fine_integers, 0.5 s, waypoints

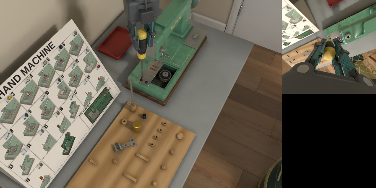R 909 28 247, 0 1 -100, -82 -58 0, 28. Base. Camera 727 605 840, 17 -54 -82, -96 -29 -1
90865,2815,24664,-27845,14409,115,2764,0,0,0

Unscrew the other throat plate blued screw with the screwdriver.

90939,2712,24160,-28401,13266,133,0,0,3,0
